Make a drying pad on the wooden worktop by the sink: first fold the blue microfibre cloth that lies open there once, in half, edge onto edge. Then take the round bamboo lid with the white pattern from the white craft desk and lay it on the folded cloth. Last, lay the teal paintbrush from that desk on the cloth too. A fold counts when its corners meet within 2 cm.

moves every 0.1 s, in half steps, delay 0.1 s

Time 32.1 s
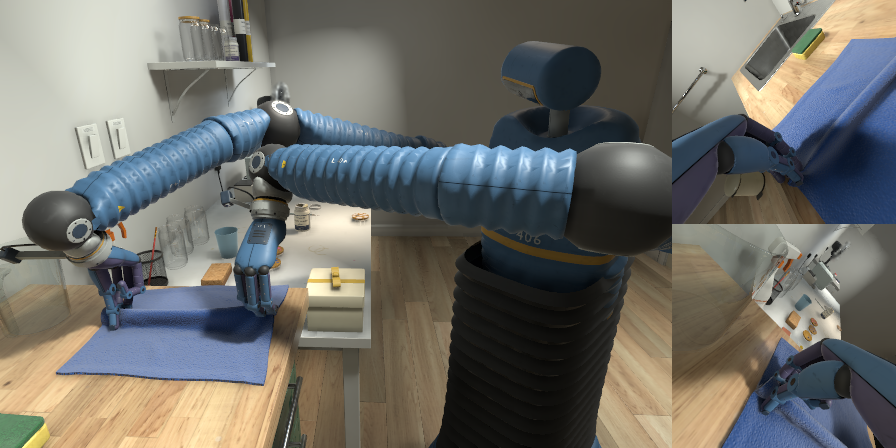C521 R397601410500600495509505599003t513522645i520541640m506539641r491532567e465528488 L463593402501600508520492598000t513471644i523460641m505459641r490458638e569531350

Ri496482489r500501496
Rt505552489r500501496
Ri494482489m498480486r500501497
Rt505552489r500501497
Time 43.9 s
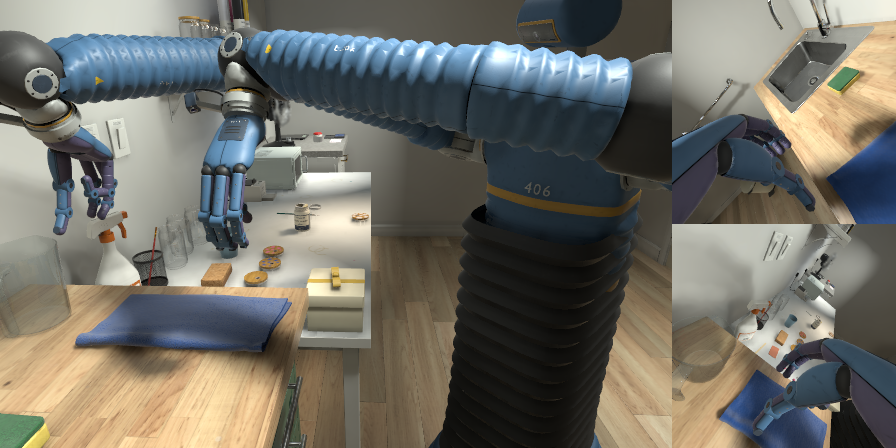C521 R396550401485599494509507599070t515499643i524584642m506584642r491532571e474499481 L461550387501600509514491599070t515501643i523416642m506416642r489415638e574511349

R502466499e507486477 L504466500e492492506
R502458499e509478476 L502458499e492486506
R504454500e509474476 L502454499e493484508
R507458501e509478476 L504460500e490486507
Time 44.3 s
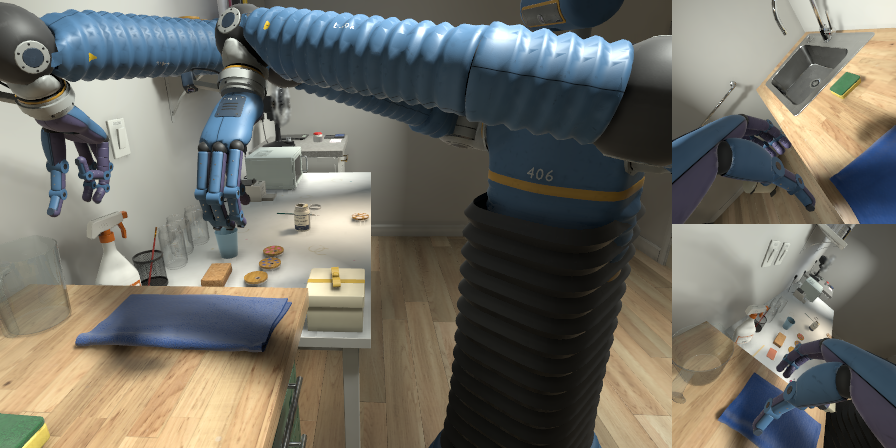C521 R396542401485599494509507599070t515499643i524584642m506584642r491532571e475492480 L461543387501600508514491599070t515501643i523416642m506416642r489415638e574508349

R504466500e507486477 L504466498e492490506
R504466498e506486475 L504466498e492492506
R502460499e507482477 L502460499e490492507
R504456500e507478477 L502458499e491492509
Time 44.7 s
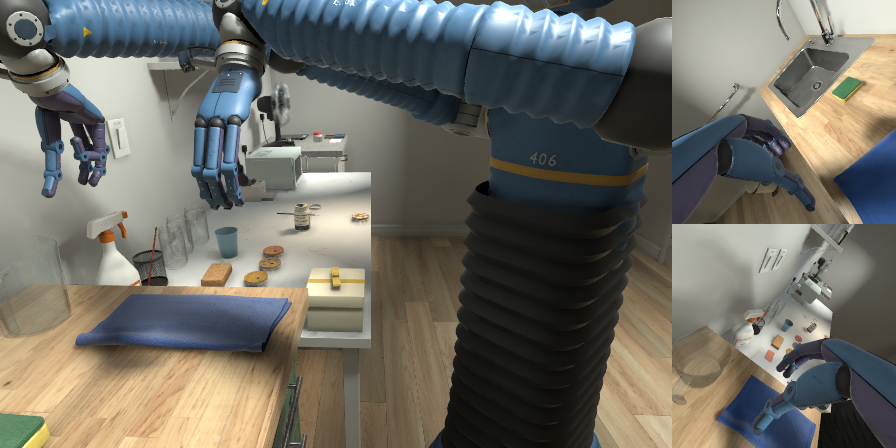C521 R396534401485599494509507599070t515499643i524584642m506584642r491532571e476483479 L461534386501600509514491599070t515501643i523416642m506416642r489415638e573504350

R505462502e507480477 L504462500e491494509
R505468502e504484476 L504466500e488496508
R504466500e505486478 L504466500e489498510
R504466500e504484476 L502468499e488494508
